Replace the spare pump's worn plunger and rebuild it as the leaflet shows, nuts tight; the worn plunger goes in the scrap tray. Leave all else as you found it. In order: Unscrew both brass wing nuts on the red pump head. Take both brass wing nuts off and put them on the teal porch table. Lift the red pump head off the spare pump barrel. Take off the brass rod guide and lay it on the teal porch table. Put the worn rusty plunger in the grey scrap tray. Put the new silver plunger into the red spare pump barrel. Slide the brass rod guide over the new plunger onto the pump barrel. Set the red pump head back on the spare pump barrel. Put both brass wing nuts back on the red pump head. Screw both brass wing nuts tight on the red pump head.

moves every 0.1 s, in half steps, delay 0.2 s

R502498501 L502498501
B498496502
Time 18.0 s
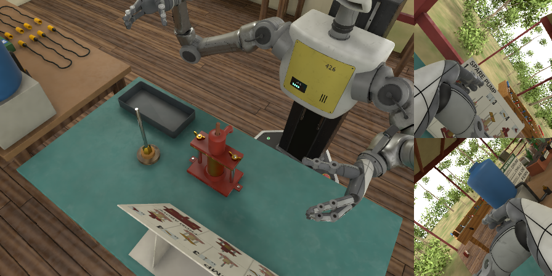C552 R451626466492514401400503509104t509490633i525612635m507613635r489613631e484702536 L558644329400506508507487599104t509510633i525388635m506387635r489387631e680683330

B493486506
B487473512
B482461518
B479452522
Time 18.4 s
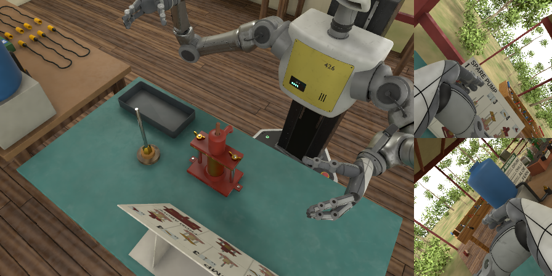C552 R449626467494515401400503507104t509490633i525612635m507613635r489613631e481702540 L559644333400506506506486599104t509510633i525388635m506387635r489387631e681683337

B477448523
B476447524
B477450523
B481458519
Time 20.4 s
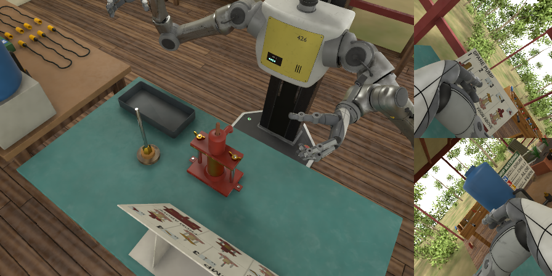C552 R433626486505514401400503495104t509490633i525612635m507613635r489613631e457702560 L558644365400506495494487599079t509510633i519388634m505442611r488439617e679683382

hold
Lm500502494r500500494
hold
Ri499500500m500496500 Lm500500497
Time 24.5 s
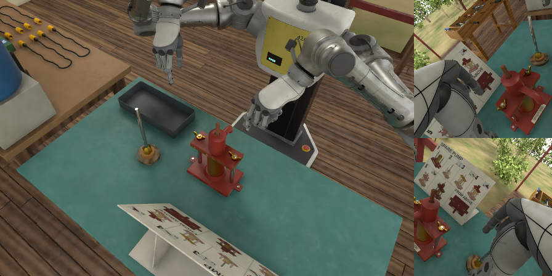C552 R479644419506600494475496403045t512509634i516594636m506547580r489543572e443646504 L534650379499600501587500549046t512492634i516406636m506453580r489457571e631636365

R533560454504494506500 L465546509
R529560464 L478532509
R524548474 L489516507
R517536482
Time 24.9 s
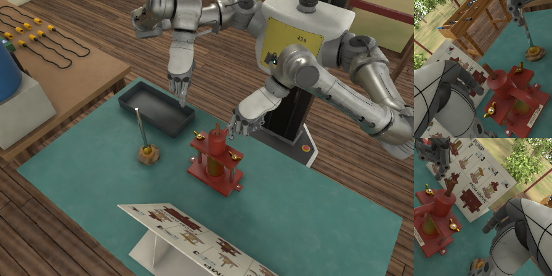C552 R485657409500600501481501402045t512509634i516594636m506547580r489543572e446648495 L526662381501600500587500549046t512492634i516406636m506453580r489457571e624642365

R510518491
R503504497
hold
hold
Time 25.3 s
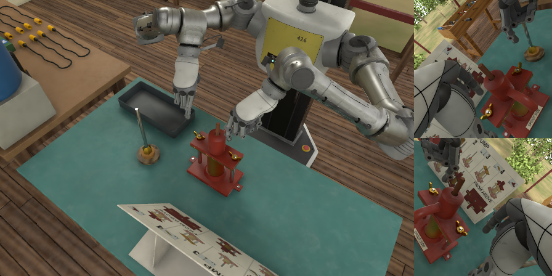C552 R487662406500600500481500402045t512509634i516594636m506547580r489543572e447651493 L526662381500600500587500549046t512492634i516406636m506453580r489457571e624642365

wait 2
R501496503
L503496503
hold
R501498503
hold
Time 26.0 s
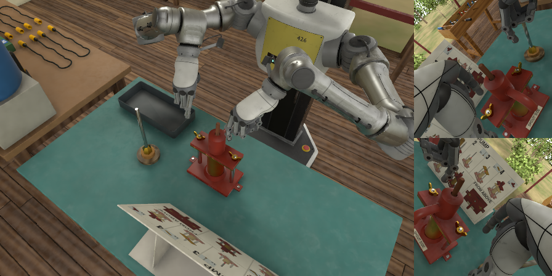C552 R487662407500600500481500402045t512509634i516594636m506547580r489543572e447651493 L526662382500600500587500549046t512492634i516406636m506453580r489457571e624642365

hold
R514512503 L508512503
R525526502 L516528503
R533536503 L522540503
R537542502 L524546504
R534544501500498500500 L520546505
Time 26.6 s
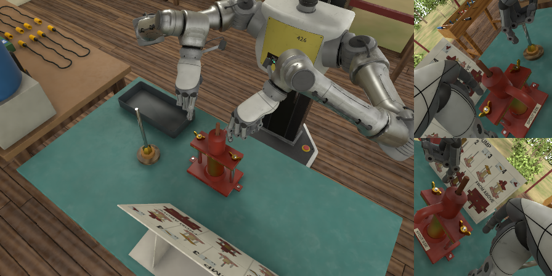C552 R491666407500600500481500402045t512509634i516594636m506547580r489543572e447653493 L528666382500600500587500549046t512492634i516406636m506453580r489457571e627645364

R523544501e504536493 L513542505
R512538502 L507534504
R503530503 L501526503
R493516502 L494516500
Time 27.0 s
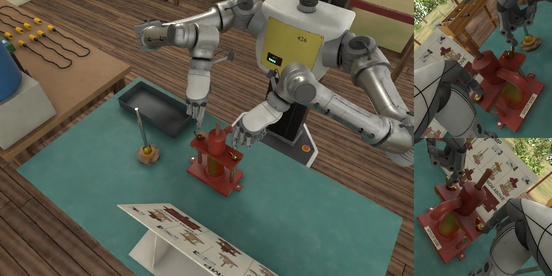C552 R497676407500600500482500402045t512509634i516594636m506547580r489543572e448659491 L531676382500600500587500549046t512492634i516406636m506453580r489457571e631650364

R484502499 L484504499
R478498490 L477498492
R478498484 L478496484
R483500475 L485498476
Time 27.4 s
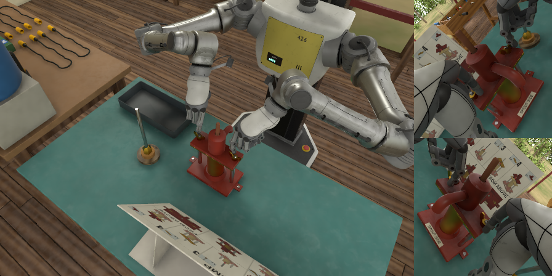C552 R494679406500600500482500402045t512509634i517593636m506547580r489543572e447661493 L529679382500600500587500549046t512492634i516407636m506453580r489457571e629651364

R491500470 L491500470
R505500468i498505499 L502500469i499495499
R516498472i499506499 L514498471
R528498480i500506499 L526498479i498495499
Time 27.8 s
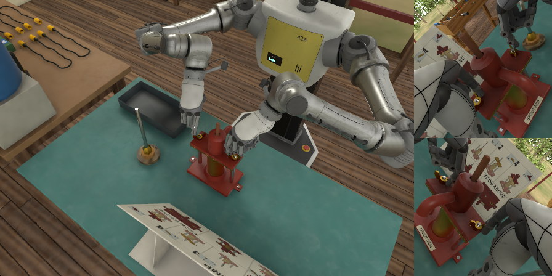C552 R491679401500600500482500402043t512509634i516590636m506547580r489543572e449660490 L526679377500600500588500548045t512492634i517409636m506453580r489457571e629651364

R533498490i501505499 L534498488
R535496503i501503500 L536496500
R533496514 L532496511500498500500i499502500
R526498524 L526498522i499504501
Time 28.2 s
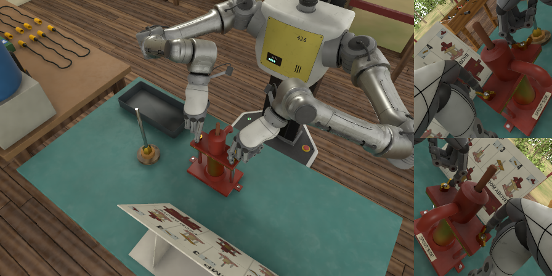C552 R496679397500600500481500402047t512508634i515596634m506547580r489543572e451659485 L531679372500600500587500548048t512492634i516402635m506453580r489457571e635651364

R517498531i502497501 L520498528i499506501
R505498535i502495501e492510516 L508498532i500508501
R493498533i502493501 L497498535i501510501
R480498529i501491501 L485496531i502509501
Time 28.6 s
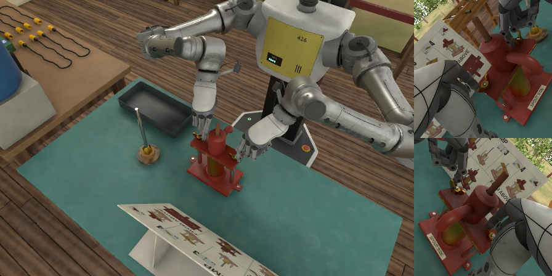C552 R501679402500600500481500402049t512508634i516601635m506547580r489543572e450660487 L536679376500600500587500549049t512492634i514400635m506453580r489457571e638651364

R471498522i500490501 L476496526i503507501
R467498510i499490500 L469498517i503503500
R465498497 L466500505
R470500483i498497499 L468500493i502497500
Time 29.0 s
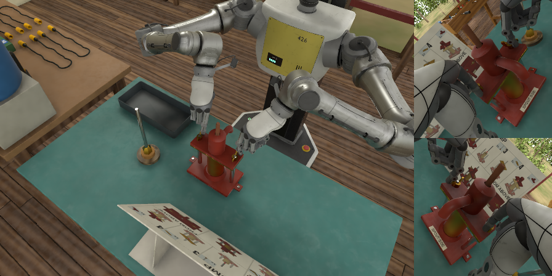C552 R497679407500600500482500402045t512508634i518593636m506547580r489543572e447660492 L533679382500600500587500550043t512492634i515411636m506453580r489457571e632650364

R477500475i498501500 L474500483i501495500
R490500469i498504500 L484500473i501493500
R501500466i498506500 L496500469i500492500
R514498471i498508500 L508498469i499492500
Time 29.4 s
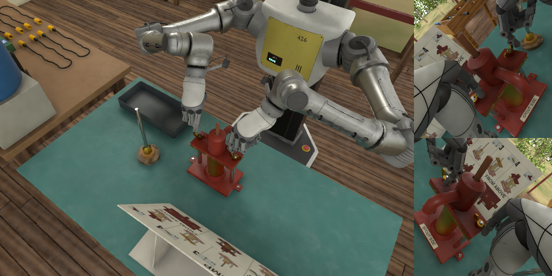C552 R492679403500600500482500402042t512508634i517586635m506547580r489543572e448660491 L526679380500600500587500549043t512492634i518413636m506453580r489457571e628651364

R524498479i499509500 L518498472
R534498488i500508500 L527498482i498495499e523510500
R536498500i501506500 L533498490i497498499
R534496512 L535498503
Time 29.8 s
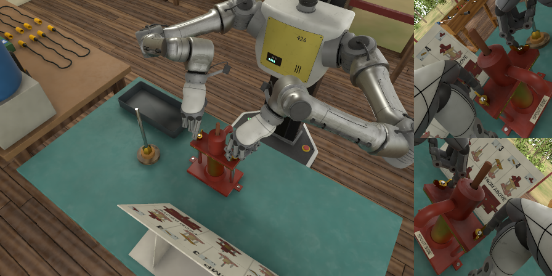C552 R494679397500600500481500402045t512508634i514592635m506547580r489543572e450659486 L528679373500600500587500549047t512492634i518404636m506453580r489457571e632652364

R528496522i502501500e504508495 L531498515i498503500
R519498532i503498500 L524496523i499505501
R507498534i503496500 L516496529i499507501
R493498533i502493501 L505498534i500508501
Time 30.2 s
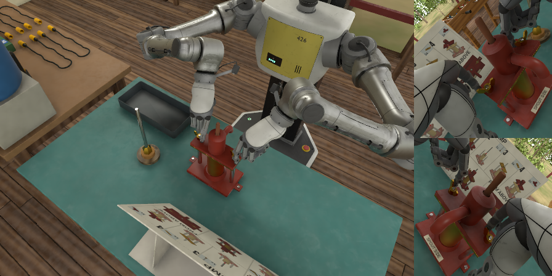C552 R500679400500600500481500402049t512508634i515600635m506547580r489543572e451660485 L534679374500600500587500549049t512492634i515400635m506453580r489457571e638651364

R483498530i501491501 L494498536i501509501
R474498521i500490501 L481498530i502508501
R466498512i499490500 L473496524i503506500
R465498498 L468498512
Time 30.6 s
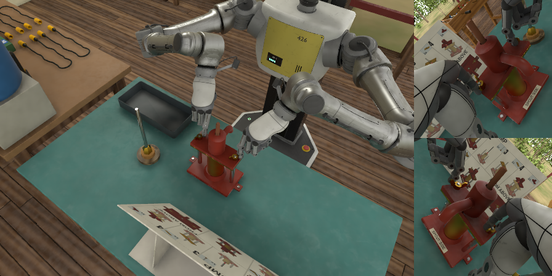C552 R499679406500600500482500402048t512508634i518597635m506547580r489543572e448660491 L535679380500600500587500550046t512492634i514406635m506453580r489457571e635651364

R468500487i498497500 L466500501i503500500
R478500478i497501500 L470500490i502497500
R487500470i497503500 L477500480i501495500
R498500468i498506500 L488500473i500493500
